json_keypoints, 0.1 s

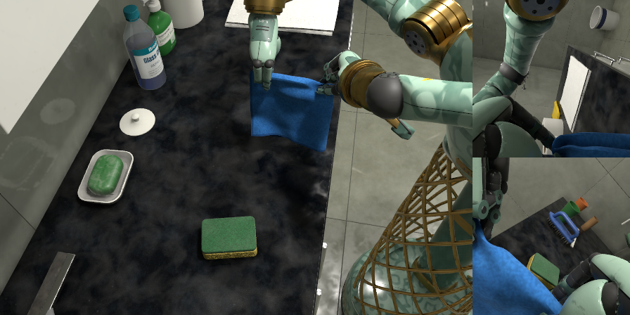R 339 -296 188, 0 0 -100, 71 70 0, 0, tips 13 30 105, 14 46 105, 6 38 52. L 274 -224 196, 24 -53 -81, 70 67 -23, 0, tips 11 -34 104, 13 -49 106, 6 -38 53. Camera 641 166 724, -26 -53 -81, -85 53 -7
{"right": {"points": [339.1, -295.6, 307.7, 332.0, -302.7, 187.7, 346.3, -288.7, 187.7], "thumb": [13.0, 30.3, 104.7], "index": [14.0, 46.3, 105.4], "middle": [5.7, 38.0, 52.4]}, "left": {"points": [244.5, -160.1, 292.9, 280.7, -217.5, 193.4, 266.7, -231.0, 198.1], "thumb": [10.9, -34.1, 104.2], "index": [13.1, -49.5, 105.5], "middle": [5.6, -37.6, 53.0]}}

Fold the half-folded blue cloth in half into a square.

{"right": {"points": [339.0, -295.8, 307.8, 332.3, -302.9, 187.7, 346.5, -288.9, 187.8], "thumb": [13.5, 42.2, 100.7], "index": [14.9, 37.0, 102.3], "middle": [5.7, 38.0, 52.3]}, "left": {"points": [244.3, -159.9, 293.1, 280.5, -217.2, 193.6, 266.4, -230.8, 198.3], "thumb": [13.8, -44.4, 100.5], "index": [14.7, -38.7, 101.9], "middle": [5.6, -37.5, 53.2]}}
